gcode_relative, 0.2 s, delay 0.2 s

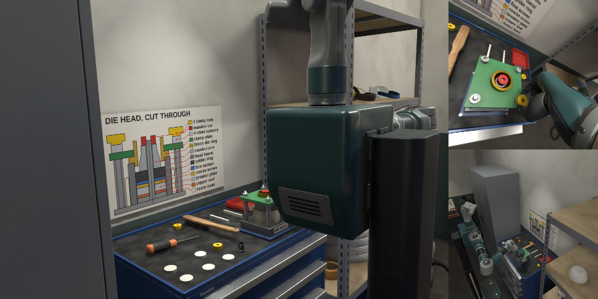R 413 -381 153, 0 0 -100, 91 -43 0, 10, tips 11 29 123, 16 64 125, 7 43 66, -10 40 58, -21 40 53. Base. Camera -296 634 496, 69 -70 -16, -72 -70 -4

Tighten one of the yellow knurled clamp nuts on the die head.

G91 G1 X0.3 Y0.4 Z0.0 A-0.1 B0.3 C-5.0 S0.0
M100 (thumb) 1.3 0.4 -0.1
M100 (ring) 0.3 1.2 -1.0
